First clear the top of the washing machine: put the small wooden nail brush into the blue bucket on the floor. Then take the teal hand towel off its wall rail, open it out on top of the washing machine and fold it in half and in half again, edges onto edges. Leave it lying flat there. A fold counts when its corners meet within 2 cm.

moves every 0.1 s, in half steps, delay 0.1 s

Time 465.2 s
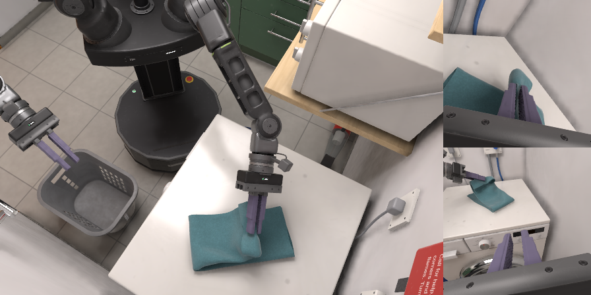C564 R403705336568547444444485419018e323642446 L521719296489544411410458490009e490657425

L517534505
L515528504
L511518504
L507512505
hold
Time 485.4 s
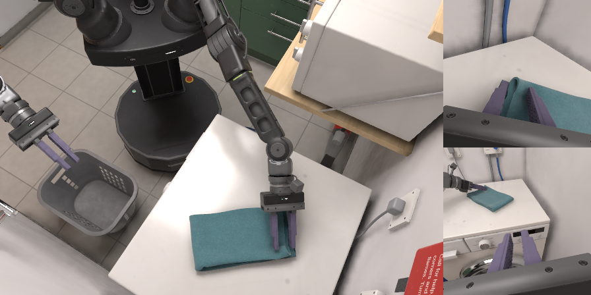C564 R403705336568547444444485419018e323642446 L543739290506549413401493489033e503686424

L494498503498500500500
L494496503500500500495
L492498503
L492498503500500500493
L492498503
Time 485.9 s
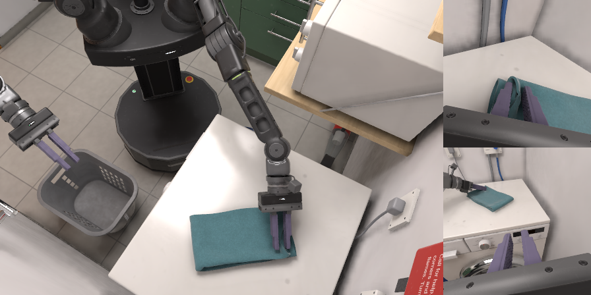C564 R403705336568547444444485419018e324642446 L542739290506548413401492489017e502685423

L494498503500500500494
L492496503
L492496503
hold
hold
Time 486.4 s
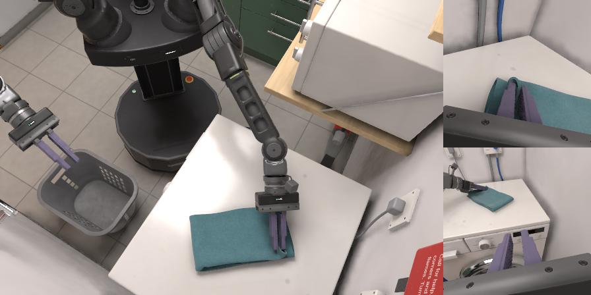C564 R403705336568547444444485419018e324642446 L540739290506548413401493490010e500683423

L501498504500500500495
L501498504500500500495
hold
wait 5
L499496504
L499492504
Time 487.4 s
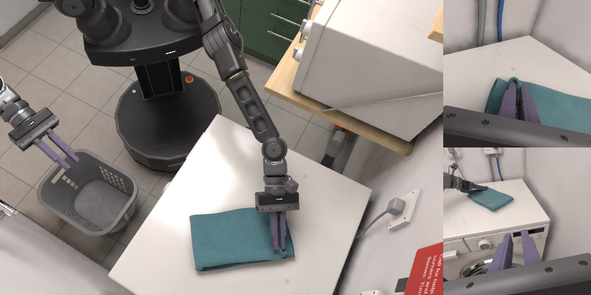C564 R403705336568547444444485419018e323642446 L540739290506549413401493490007e500683423

L501486504
L501484504500498498500
L501480504
L501476504
L505478505
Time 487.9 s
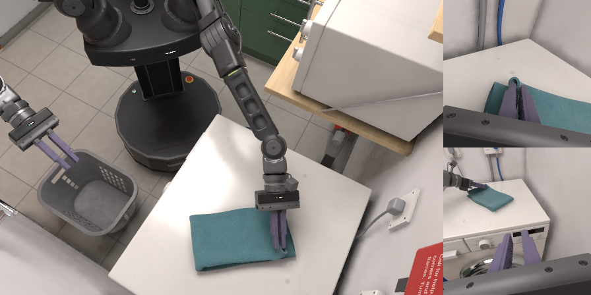C564 R403705336568547444444485419018e323642446 L540735290507548413401493489007e499680423

L505480505
L503484506
L503490504
hold
hold
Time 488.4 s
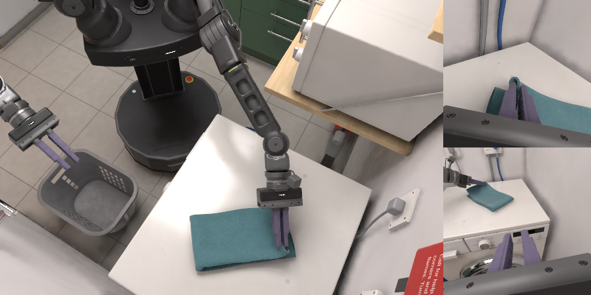C564 R403705336568547444444485419018e323642446 L541731290507548413401494489007e498677423

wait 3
L503496506
hold
L503496506
L505498505
L505496505
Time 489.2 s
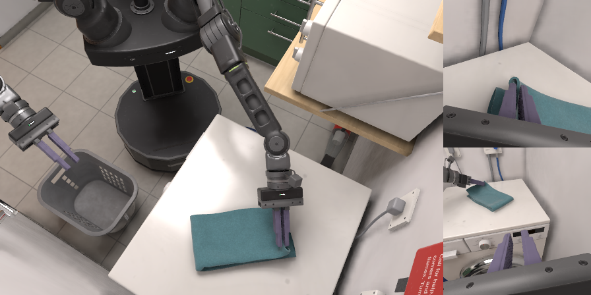C564 R403705336568547444444485419018e323642446 L541731291507548413401493489007e499676423

hold
hold
L501498504
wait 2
L501500504
L503504504e502512498
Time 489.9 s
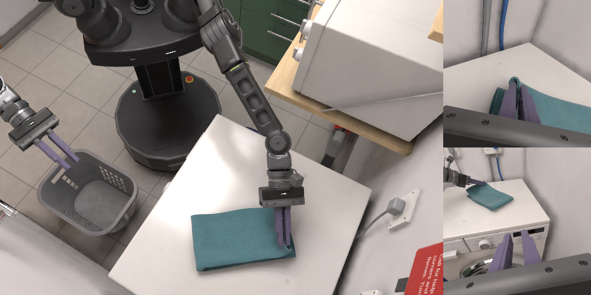C564 R403705336568547444444485419018e323642446 L542731291507548413401493489007e499676423

L503510504498500502500e502516500
L503512504e502518500
L503512504e504516499
L503512504
L503510504
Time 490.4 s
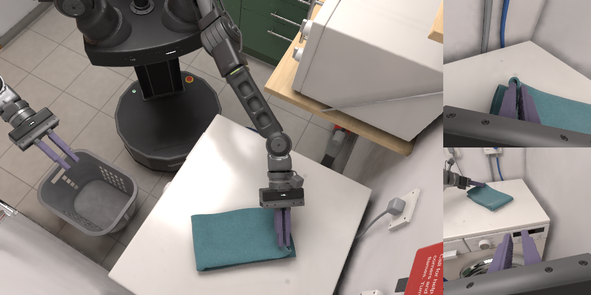C564 R403705336568547444444485419018e324642446 L542734291506548412401492489007e499679423

L503506504500500500505
hold
hold
L501498504500500500497
hold
hold
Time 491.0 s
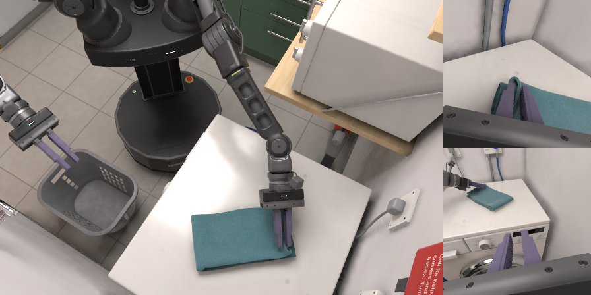C564 R403705336568547444444485419018e324642446 L543735291506548413401493489013e500680423

L501498504500500500509
hold
L499496504498500500513
L501496504
L503498504500500500516
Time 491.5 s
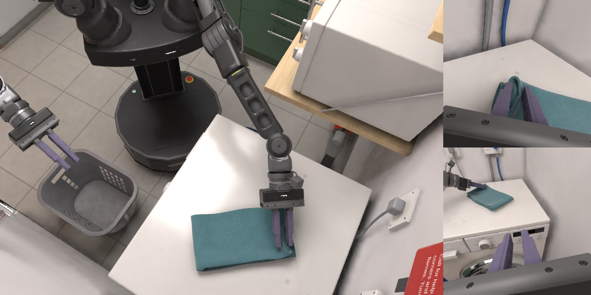C564 R403705336568547444444485419018e324642446 L543735291506548412401492489024e500680423

L505500503
L505498503500500498517
L505496503
L505494503499500496518
L509496505501500496500
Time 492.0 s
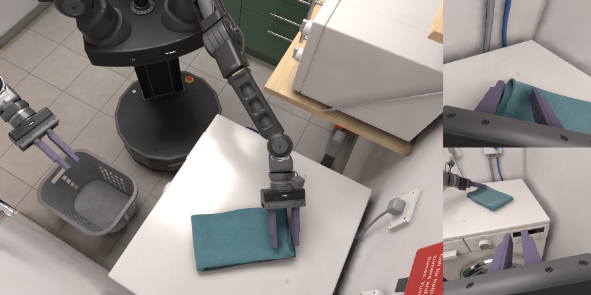C564 R403705336568547444444485419018e324642446 L544735291507548412401494489054e501681423

L509496505501500496510
L509494507501500494500
L507488507
L504476510500500498500
L502468512500500498506
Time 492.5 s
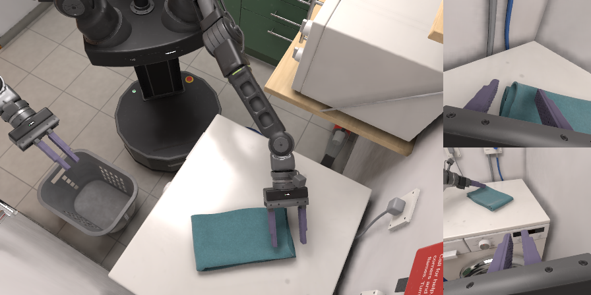C564 R403705336568547444444485419018e324642446 L546733292509548413401498489068e501680423

L499460518500500498500
L498456527500500500505
L496454537500500500500
L492456550502500500504e466426512
L488460563e461420521
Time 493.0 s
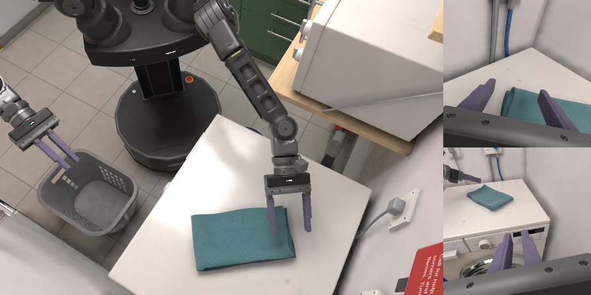C564 R403705336568547444444485419018e324642446 L546722298509548413401499489083e495664424

L488464573500500500503e462420527
L488470581500498500500e463424531
L488478585500496500504e465432534
L489484589502494500500e466438538
L489486589502494500500e468444538
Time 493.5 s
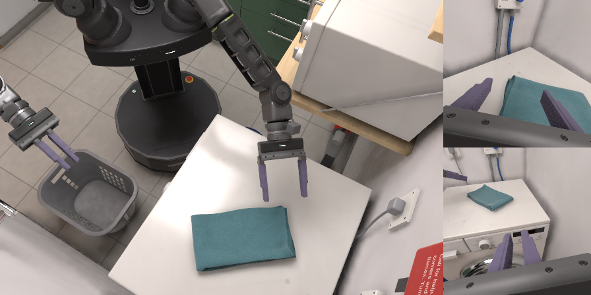C564 R403706336568546444444485419018e323642446 L542714320512547413401500486090e484642432

L490488581e474454535
L491492568500496502500e479464530
L496494549
L497494531502498500500
L499498516
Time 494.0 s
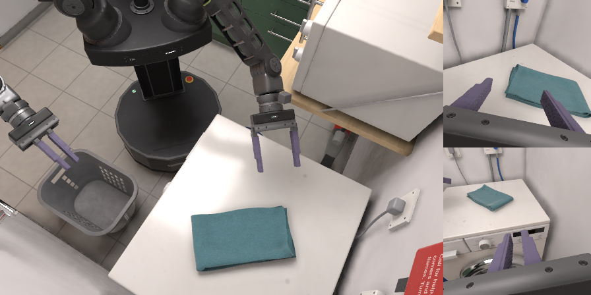C564 R403705336568547444444485419018e323642446 L539711338515548413402499483090e477630441

hold
hold
hold
hold
L502498502
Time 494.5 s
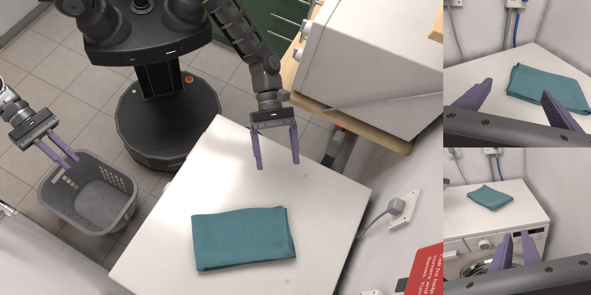C564 R403705336568547444444485419018e324642446 L539711339515549414402500482090e477629443

hold
hold
hold
hold
hold
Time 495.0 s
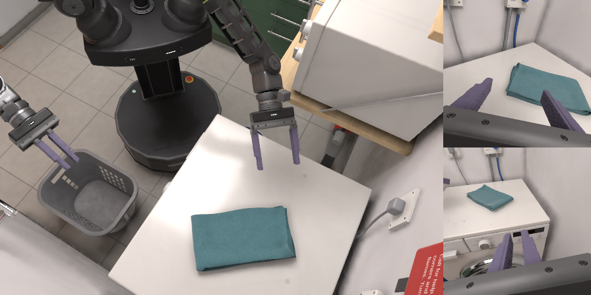C564 R403705336568547444444485419018e324642446 L539711339515549414402500482090e477629443

done
